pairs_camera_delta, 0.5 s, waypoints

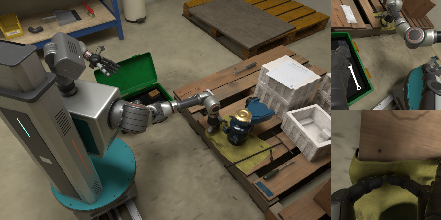R 310 125 1602, 21 66 72, 67 -64 39, 4, tips 0 -13 130, 23 92 138, 0 9 132, -23 89 139. L -306 -221 1489, 82 56 12, -10 35 -93, 126, tips 0 76 145, 23 -74 147, 0 -74 147, -23 -74 147. Base. Camera 1399, -4 -69 -72

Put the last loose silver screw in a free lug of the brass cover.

R: position x=+0 y=-1 z=-1 rotation rx=+0.3 ry=-0.2 rz=-0.2 grip=-4 thumb thumb_x=+0 thumb_y=+4 thumb_z=-3 index index_x=+0 index_y=-1 index_z=+1 middle middle_x=+0 middle_y=-8 middle_z=-5 ring ring_x=+0 ring_y=-2 ring_z=+1 | L: position x=+0 y=+0 z=+0 | base forward=+0 left=+0 turn_left=+0.0
